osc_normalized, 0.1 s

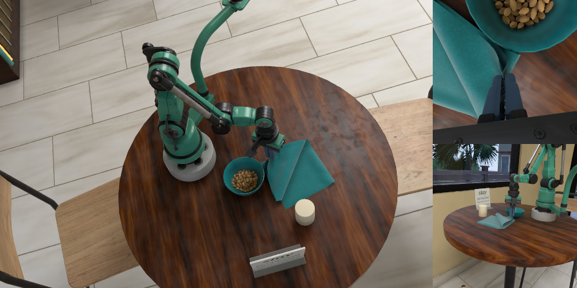R 210 95 793, 1 0 -100, -100 -4 -1, 2. Camera 560 -387 1866, -39 35 -85, 84 52 -17

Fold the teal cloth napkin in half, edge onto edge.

[-0.082, 0.063, 0.000, 0.005, 0.013, -0.205, 0.92]
